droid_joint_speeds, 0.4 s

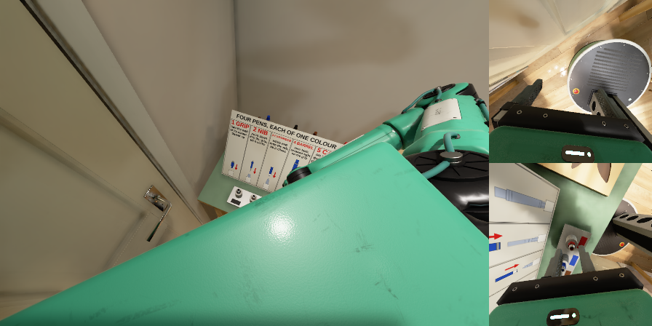R joints 49 64 -111 132 -148 65 13, 248 -276 901, 0 0 -100, -95 31 0, 32. L joints -35 24 -20 93 8 -52 25, 130 289 646, 0 0 -100, 0 -100 0, 110. Torso joints 849. Base. Head -26 60. Camera 112 -30 1623, 45 -22 -87, -43 -90 0

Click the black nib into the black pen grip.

[0.44, 0.40, 0.18, 0.28, 0.61, 0.16, -0.74, 0.73, 0.00, 0.00, 0.00, 0.00, 0.00, 0.00, 0.00, 0.00, 0.000, 0.000, 0.000, 0.000, 0.00, 0.00]
